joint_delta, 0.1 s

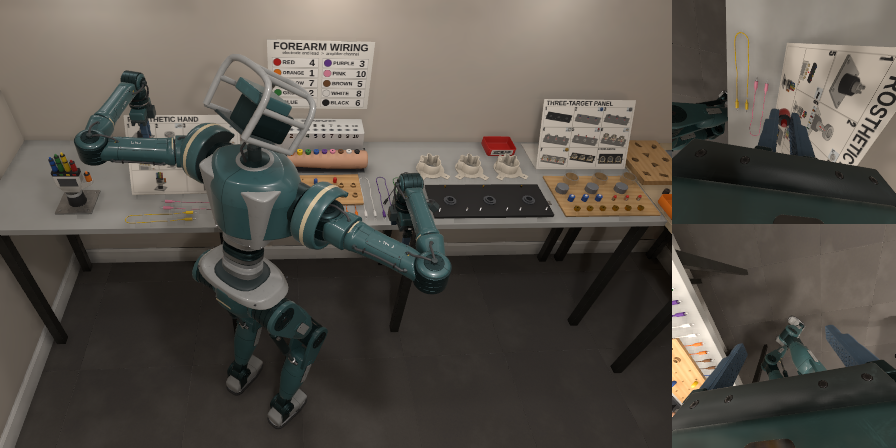R joints 91 91 -84 136 -85 95 -90, 290 -343 1023, 0 0 -100, -71 -70 0, 110. L joints 83 139 -74 113 -80 99 -75, 93 586 1073, 0 0 -100, 77 64 0, 16. Torso joints 426. Base. Camera -728 -755 2120, 60 38 -71, 59 -81 6

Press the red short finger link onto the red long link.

R496500496501494495500500 L519527481437472511410484 T503 B500500500
